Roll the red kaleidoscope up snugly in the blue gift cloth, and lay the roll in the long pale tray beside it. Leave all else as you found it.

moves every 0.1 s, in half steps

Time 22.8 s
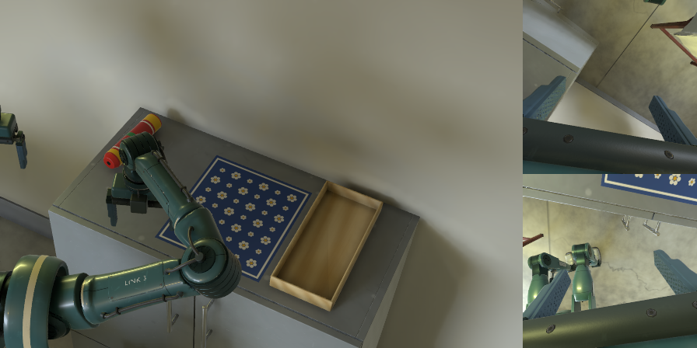C547 R466827517500600500600500496110e503775452 L383821548500600501400500503110e313777526

hold
B500499499
B501496497
B503491493
B504486489
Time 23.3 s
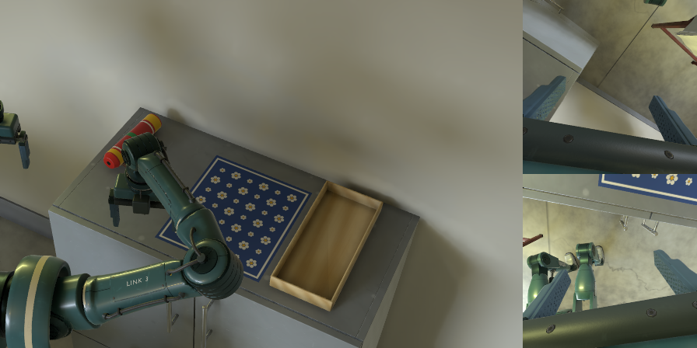C547 R468827516500600500600500495110e504775451 L385821549500600501400500504110e315777527

B505482486
B505478483
B506475480
B507471477
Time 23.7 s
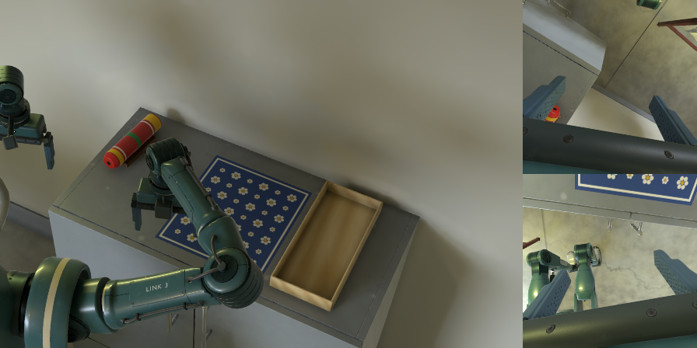C547 R481827514500600500600500490110e514775446 L400821550500600501400500509110e328777531

B509469475
B509466473
B509464471
B509462470
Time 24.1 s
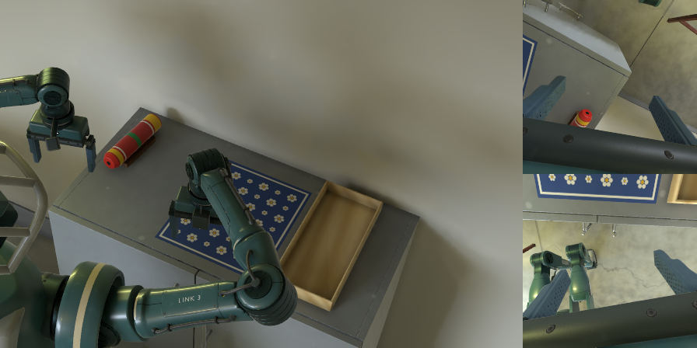C547 R501827508500600500598500482110e528775438 L422821551500600501401500517110e350777537

B510461469
B510460469
B510461469
B510461469
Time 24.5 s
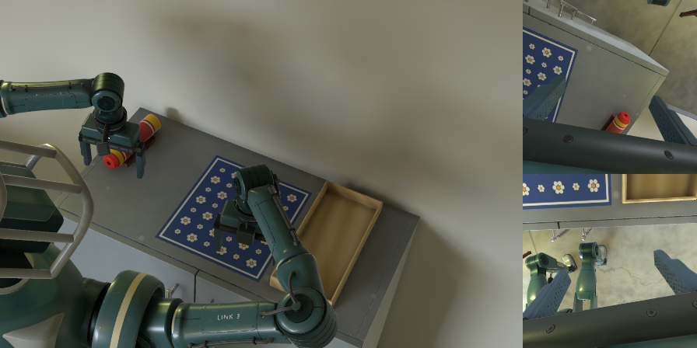C547 R523827499500600500596500474110e544775428 L449821549500600501403500526110e376777542

B509462470
B509463471
B509465472
B508468475
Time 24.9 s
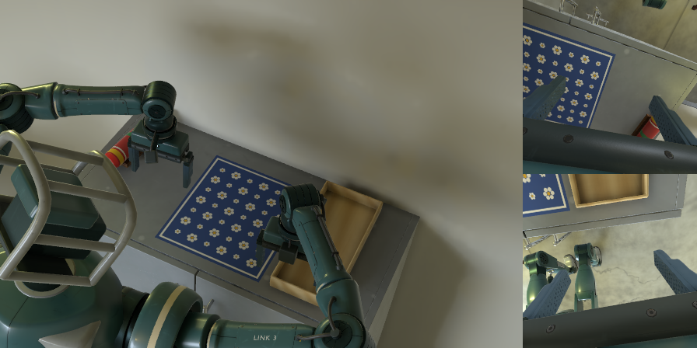C547 R544827489500600500594500465110e558775416 L474821545500600501406500534110e401777545

B507472477
B506475480
B506478482
B505482486
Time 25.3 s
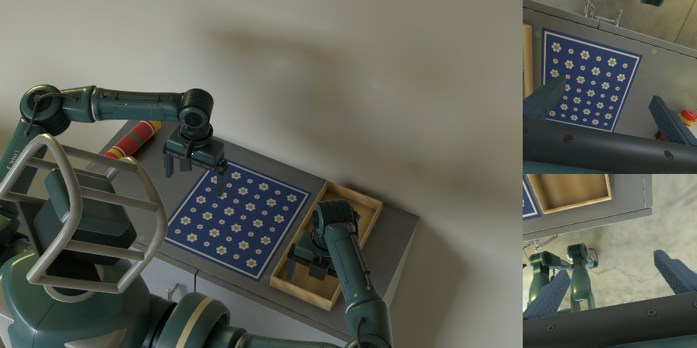C547 R558827481500600500591500460110e568775407 L492821541500600501408500539110e418777545

B504486489
B503491493
B501495496
hold
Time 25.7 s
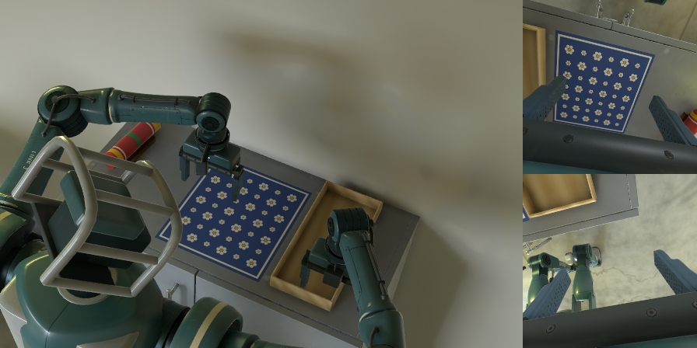C547 R563828478500600500591500457110e571775403 L499821539500600501409500542110e425777545

hold
hold
hold
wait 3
R501500498
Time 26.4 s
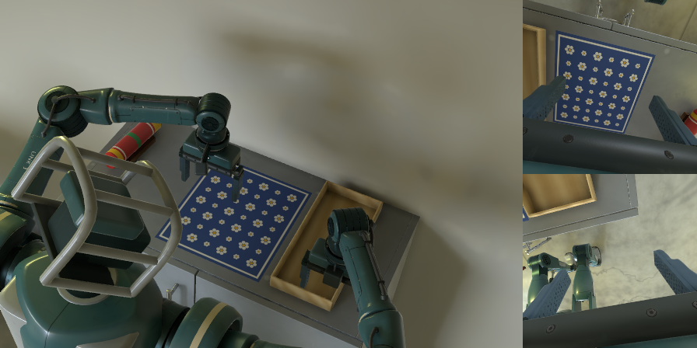C547 R563827478500600500590500457110e571775403 L498821539500600501409500542110e425777545

R504500498502500501500
R505502497503498503500e500508490
R505504497503498505500e500510487
R507504495505498507500e499512486
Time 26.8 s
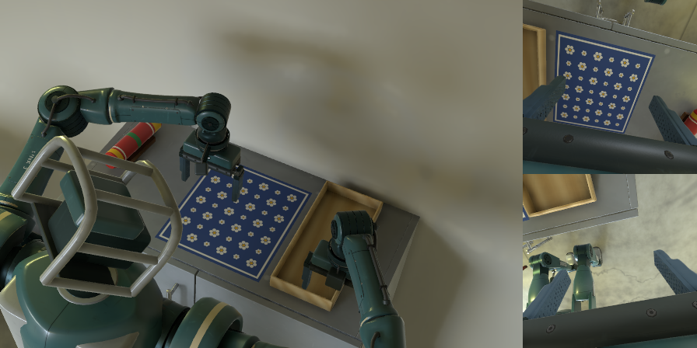C547 R564828477498600502591502458110e571776402 L498821539500600501409500542110e425777545

R509506495505498507500e501518483
R509506495506496508500e502524481
R508508496508494509500e502528481
R507510498510492510500e502530481
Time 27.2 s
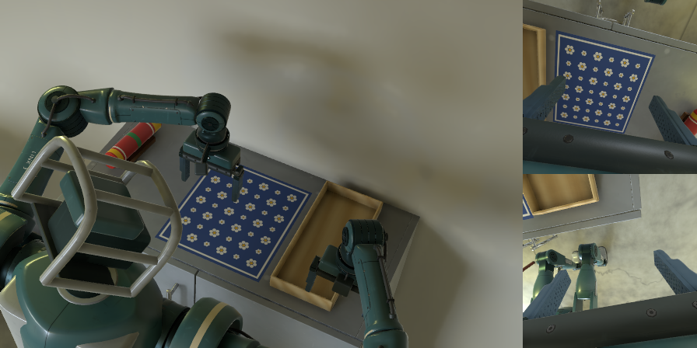C547 R566829476492599507592510461110e572781398 L498821539500600500409500542110e425778545

R506512499510490510500e504534483
R506514502511488512500e506538487
R503516505512486510500e506540489
R500516510514484511500e506542492
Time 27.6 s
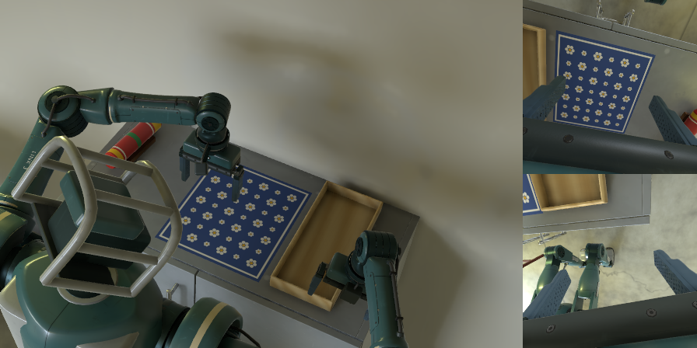C547 R567832477483598514593520471110e573789395 L499821539500600501409500542110e425777545

R494518513514482511500e508546499
R490518518514478511500e510546503
R487518523514476511500e512544510
R482516529517474511500e516544518
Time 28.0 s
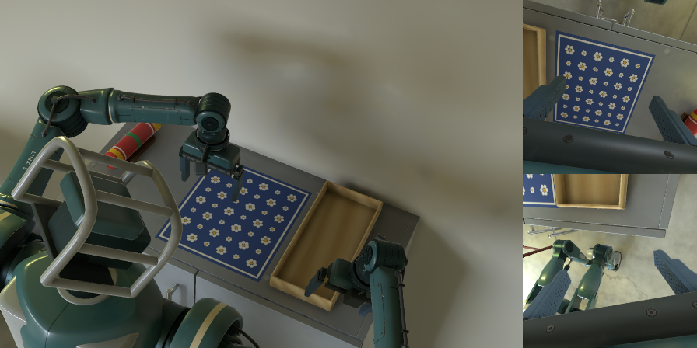C547 R565836480472594520594531488110e575798396 L498821539500600501409500542110e425778545

R479516535516470508500
R477512538516468506500
R473512540516466506500e515532538
R469508541515464504500e515524541 Le498498499
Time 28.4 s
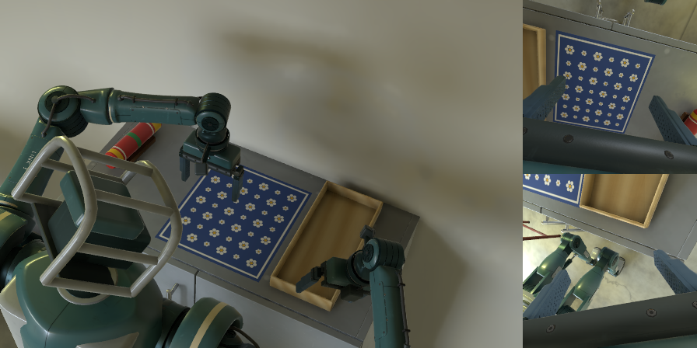C547 R560839488462589524592536514110e578807402 L498821539500600501409500542110e425777545

R469506541514462501500e516516547
R466500545515460497500e516508552
R466500545514460496500e515498554
R468498539514462493500e511490550 Le501498498
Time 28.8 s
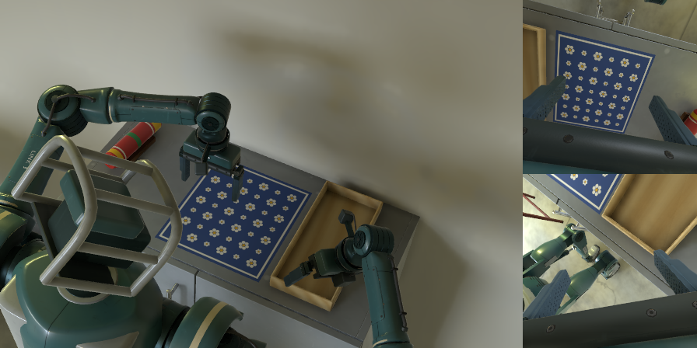C547 R553839497457588521585532543110e581809412 L498821539500600501409500542110e425777545

R472496537512464492500e511484550
R476494532509464489500e507478548 Le502506501
R479494529509466486500e503472547
R484492526507468485500e501468543
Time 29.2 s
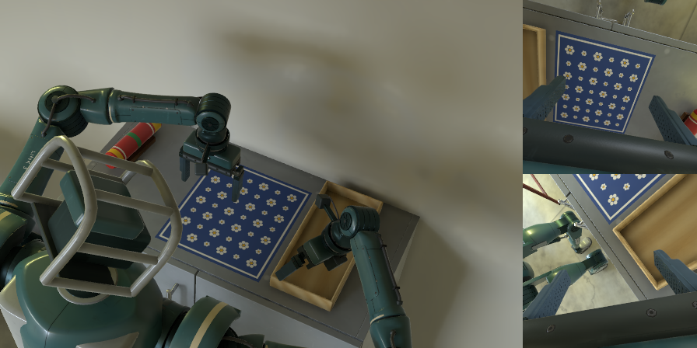C547 R548838504459590516572522566110e582804423 L498821539500600500409500542110e425777545

R489492522506470484500e499464538
R495492519506472484500e497462532
R496492517506476484500e494456529
R501490514503478484500e494456523
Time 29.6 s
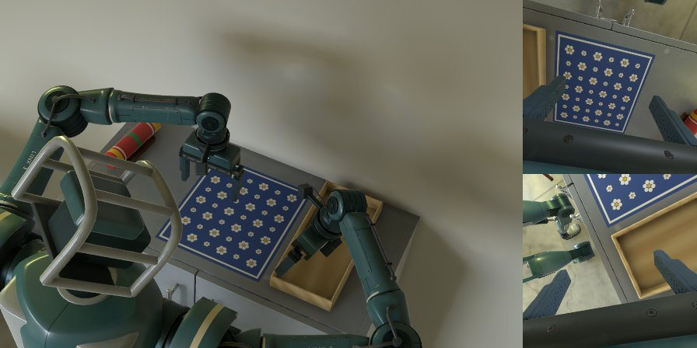C547 R546836508467594511559511580110e582796430 L498821539500600501409500542110e425777545

R504490511503480484500e492460522
R508490509501482486500e492462516
R509490508501486486500e491466514
R509490505501488486500e492470509
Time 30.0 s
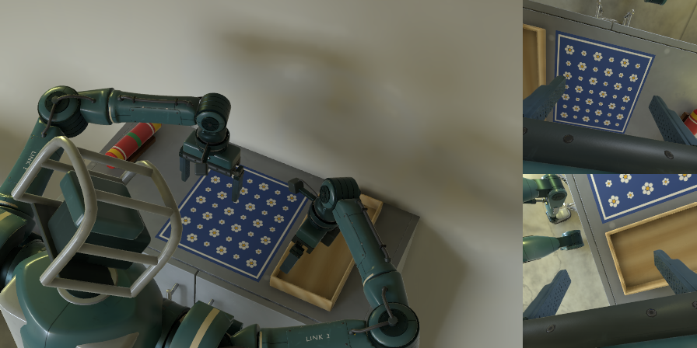C547 R548834510476597509549504587110e580788433 L498821539500600501409500542110e425778545

R510492503500490487500e493474505
R510492503500492490500e493478505
R509492502501494493500e493482505
R506494502499496494500e496486502
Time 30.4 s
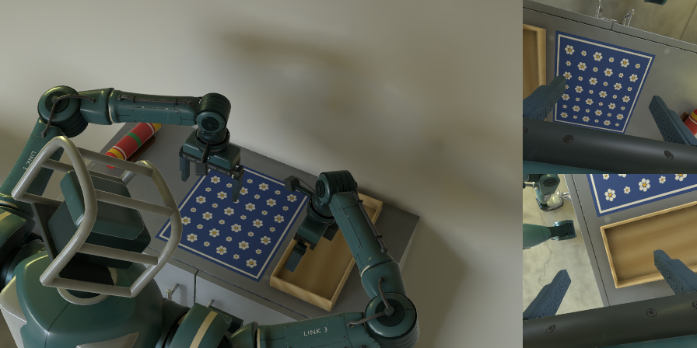C547 R550832511483598508544500590110e579783434 L498821539500600501409500542110e425778545

R503498500
hold
R500500500500498500500
hold
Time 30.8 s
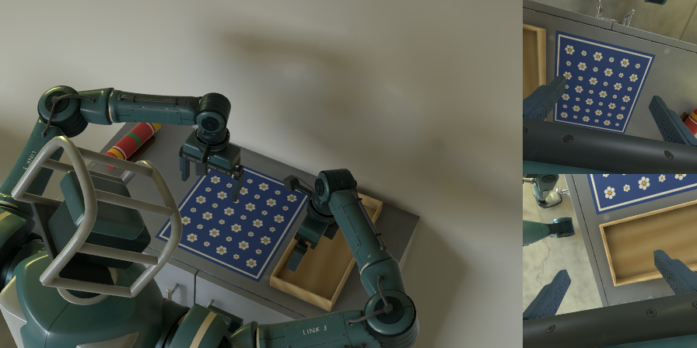C547 R550832511484598507543500590110e579782435 L498821539500600501409500542110e425777545

R500500500500500500500
hold
L493504512
L480510528500502500495
L464520550
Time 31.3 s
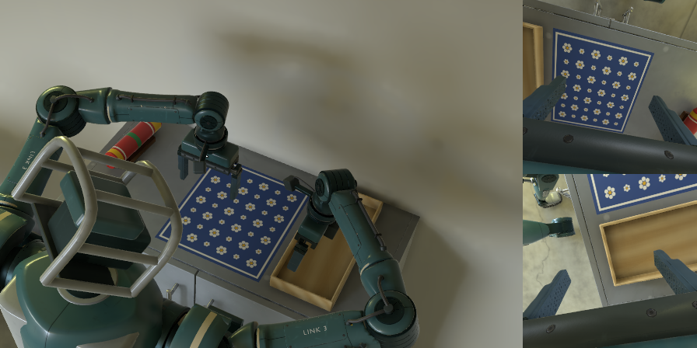C547 R550832511484598507543500590110e579782435 L497822542500600501409500542106e423778546

L451526569500502500496
L445530579500502500500
L444532581500504500497
L444532581500504500500e450518513
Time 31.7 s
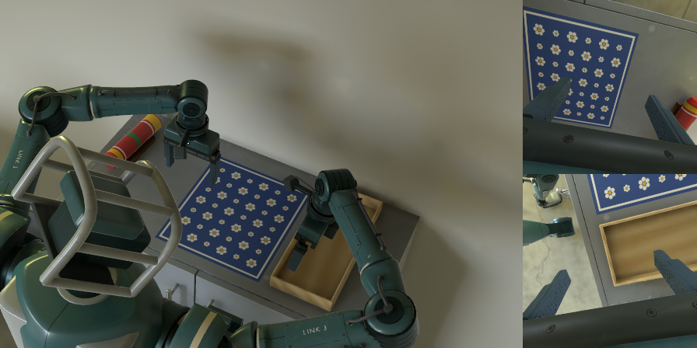C547 R550832511484598507543500590110e579782435 L486828557501600500410500544099e412784551

L441530581500504500496
L441530581
L444532581502502501497
L444530581502504501500
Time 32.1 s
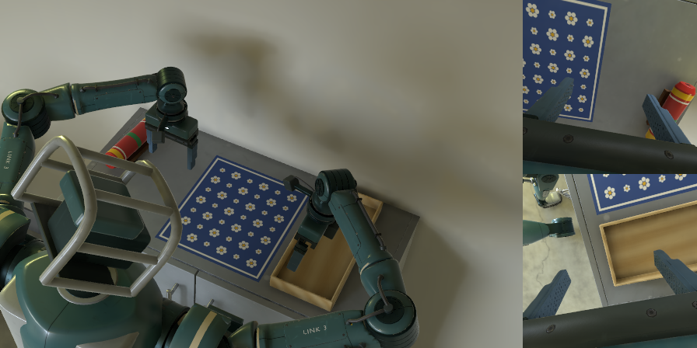C547 R550832511484598507543500590110e579782435 L474834574501600500411500546092e403788553

L442530580499504502496
L442530580500504500500
L444532581502504501497e482514500
L444530581
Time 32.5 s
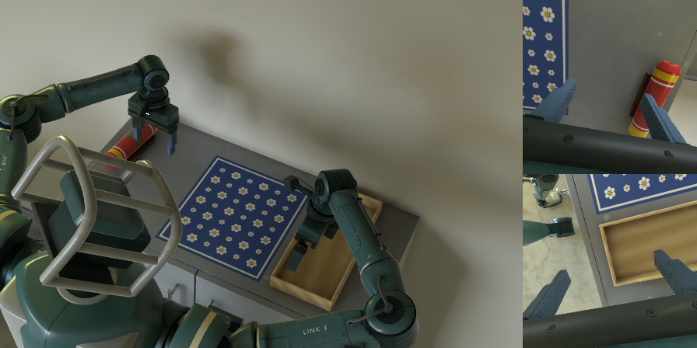C547 R550832511484598507543500590110e579782435 L462841591500600500413500549085e398793553

L444530581500502500497
L444530578500502500500
L446528575502504501500
L458522561
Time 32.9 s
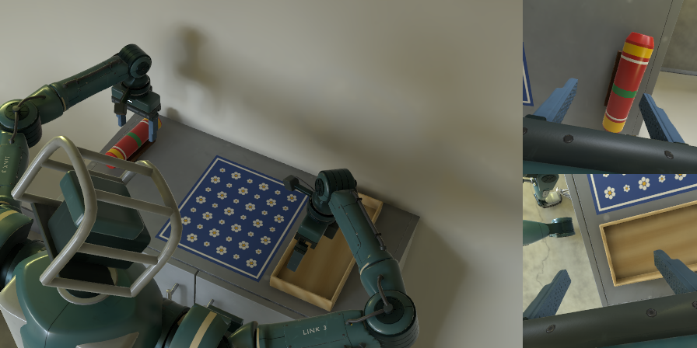C547 R550832511484598507543500590110e579782435 L450847608500600500414500551082e399797554

L470516546
L482510524
hold
hold
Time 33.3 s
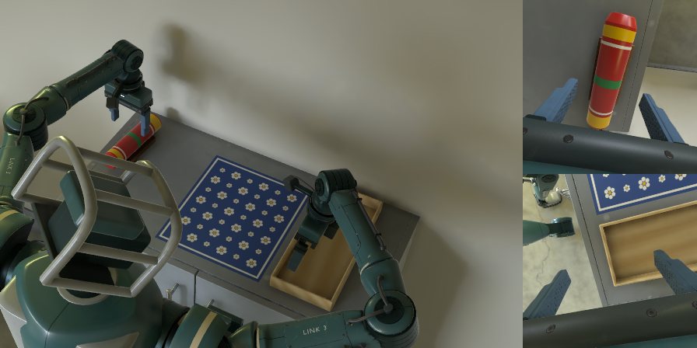C547 R550832511484598507543500590110e579782435 L446849614500600500414500551082e401799554

hold
L503518503500500500492
L506540502500500500489
L506556502
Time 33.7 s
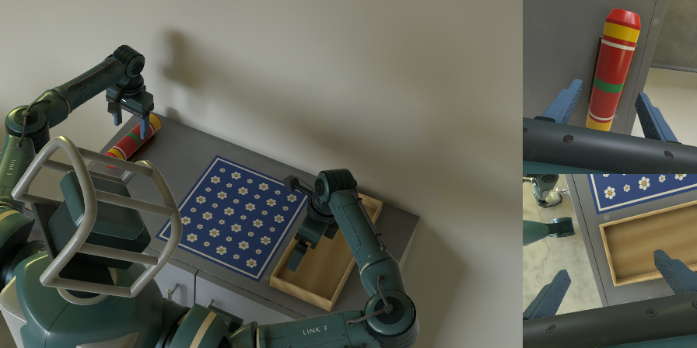C547 R550832511484598507543500590110e579782435 L447855614500600500414500551071e402801554

L503558500e502520501
L500554500
L500542500
L500524500
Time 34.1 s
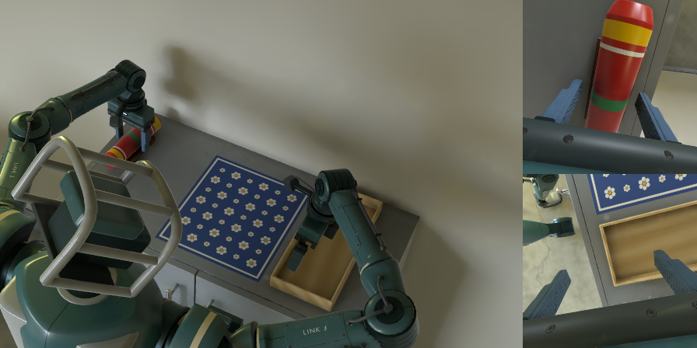C547 R550832511484598507543500590110e579782435 L447865614500600500414500551071e402805555

L500508500
hold
L500500500500500500460
L500500500500500500460
L500500500500500500460
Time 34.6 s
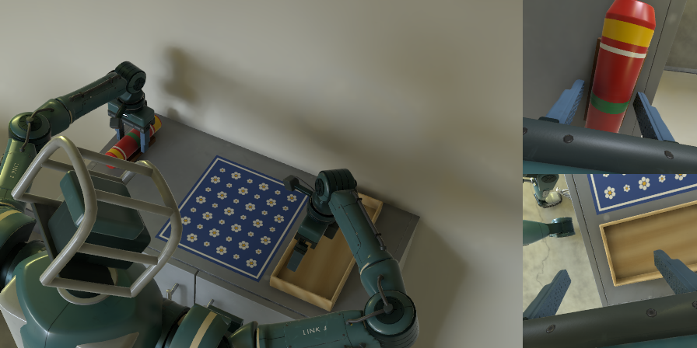C547 R550832511484598507543500590110e579782435 L447865614500600500414500551061e402806555

L500500500500500500460
L500500500500500500460
L500500500500500500490
L500500500500500500490
L500500500500500500490
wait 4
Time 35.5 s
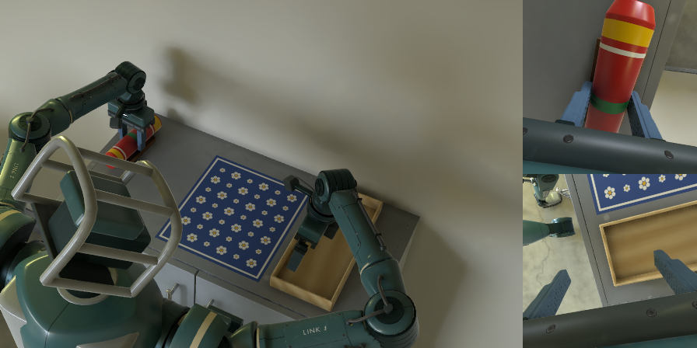C547 R550832511484598507543500590110e579782435 L447865614500600500414500551046e402806555

L500478500
L504458498500502500500
L520448488500512500500
L540456473500524500500
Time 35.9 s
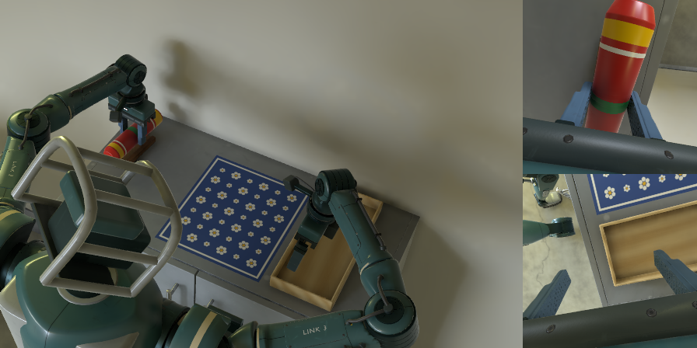C547 R550832511484598507543500590110e579782435 L449859613500600500416500554046e402803555

L555472465500532500500
L559490460498534499500
L559500460498536499500e521494499
L559502460500536500500e523494498
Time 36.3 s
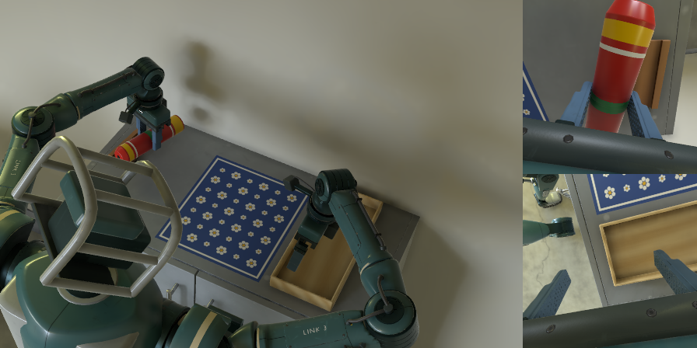C547 R550832511484598507543500590110e579782435 L460855605500600500431500573046e406801554

L561500460500536500500e527496496
L560502459500536500500e533498498
L559502460498536499500
L559502460498536499500
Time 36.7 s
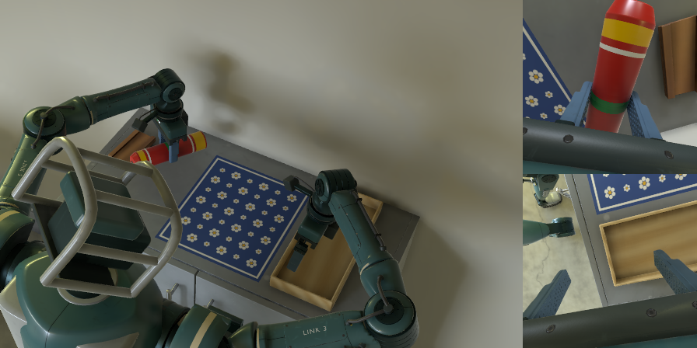C547 R550832511484598507543500590110e579783435 L473856597500600500453500588046e412800554

L560502461500536500500
L560502459500536500500
L560502459500536500500
L559502460500536500500
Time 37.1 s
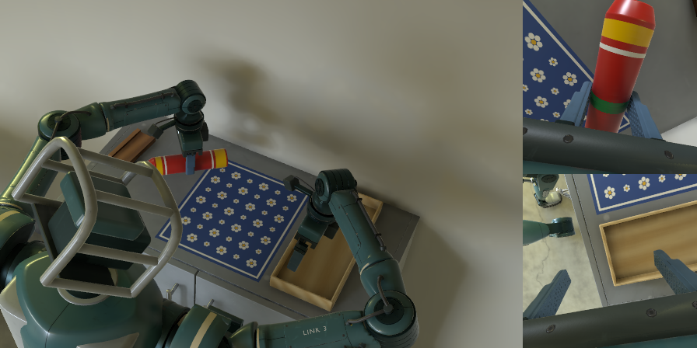C547 R550832511484598507543500590110e579783435 L485856588500600500478500597046e420801552

L560502461500536500500
L559502460500536500500e544498484
L560502459500536500500e546496481
L559500460501536498500
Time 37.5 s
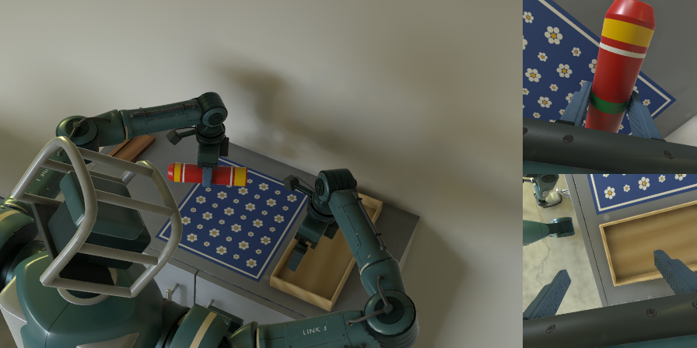C547 R550832511484598507543500590110e579783435 L498857580499600500504500600046e430801549

L560500461498536499500
L559502460498536499500
L560506459500536500500
L555514462501534498500
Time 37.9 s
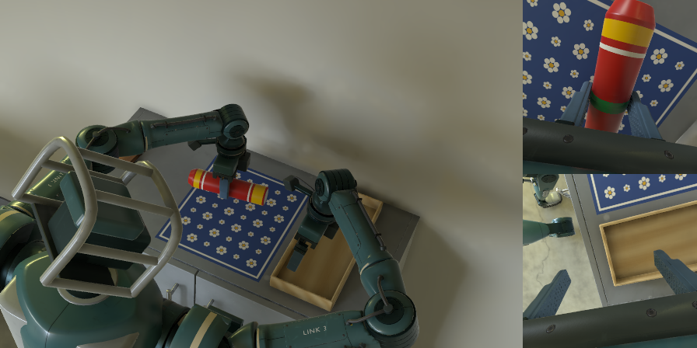C547 R550832511484598507543500590110e579783435 L510858572500600500530500595046e441803544

L541532472501524498500
L523546485500514500500
L509544495500506500500
L501530498
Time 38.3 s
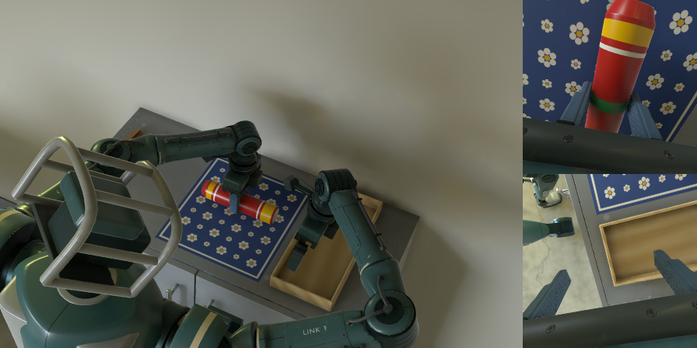C547 R550832511484598507543500590110e579783435 L516865568500600500542500591046e447807540

L500514500
L500504500
hold
hold
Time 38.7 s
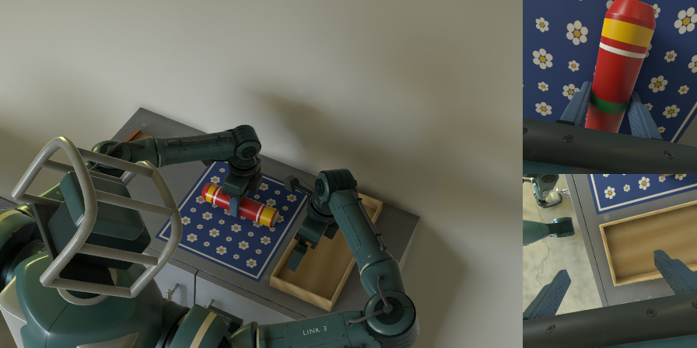C547 R550832511484598507543500590110e579783435 L516867568500600500542500591046e447808540

L500502500500500500516
hold
hold
hold
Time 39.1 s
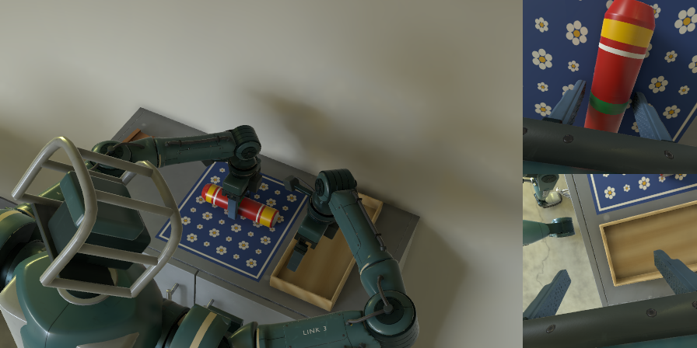C547 R550832511484598507543500590110e579783435 L516867568500600500542500591062e447809540

R499502502500500500491 L500496500
R492506504 L500478500
R484514507500500500477e501500506 L497458500500500500496e495470503
R471524513e496494520 L482438493498500499500
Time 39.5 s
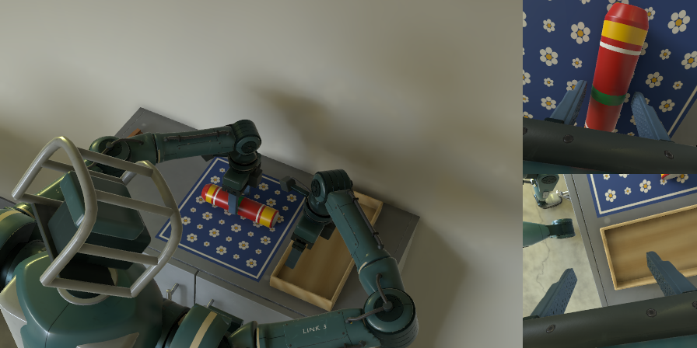C547 R548834512484598508543500590088e579783436 L516862567500600500542500591058e446806540

R462534518500500500466e496494527 L463434485498500496490
R452540520e494496536 L438456475495500493500
R449544521500500500463 L420484465495500491491
R450546523 L409498459493500489500
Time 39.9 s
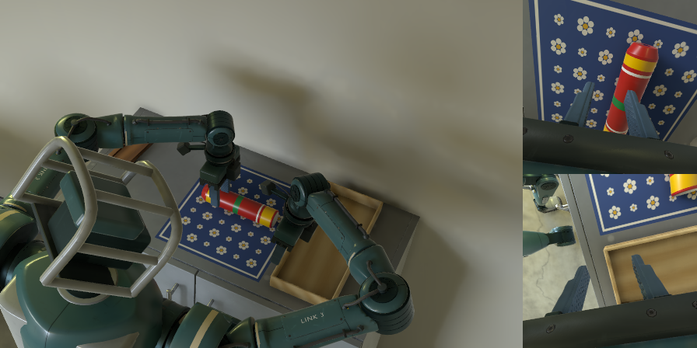C547 R538843517485599507543500590052e577782443 L502854561506600498542499591040e428800549

R451550522500500500470 L406500457493500489491
R458556520 L405502455492500491500
R466560516502500501500e492512538 L405504455494500492494
R477560509e494514529 L411520458494500492500
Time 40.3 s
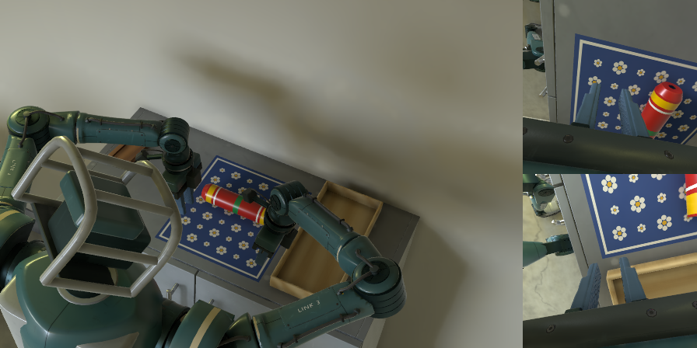C547 R530855521485599507543500590026e575784452 L482854552513599495542499591026e403801554

R486558504e498516522 L422536459495500493500
R493546502 L447546470
R496530502 L473544483498500499500
R497514500 L491530492
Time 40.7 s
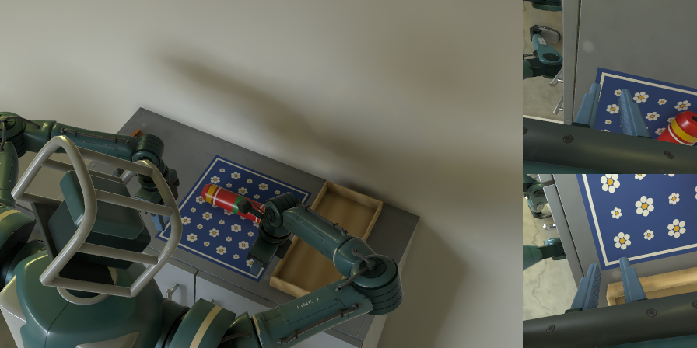C547 R529863521484598508543500590026e575787456 L473863547516598493542500591026e390806554

R500506500
hold
hold
R503516503 L500516500
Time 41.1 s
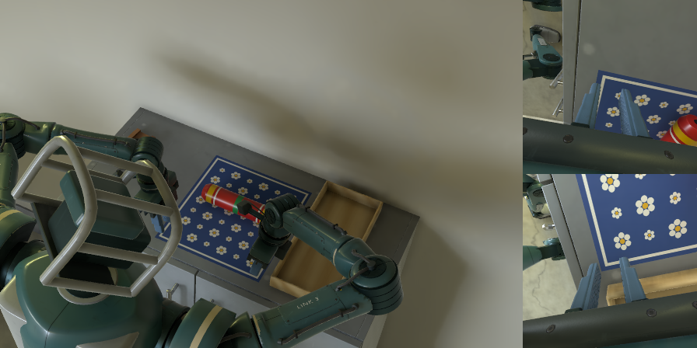C547 R529864521484598508543500590026e575787456 L473864547516598493542500591026e390806554

R503532505 L498530499
R502536504 L498534499e500510500
R502528501 L497526500e503504500
R501516498 L500514500
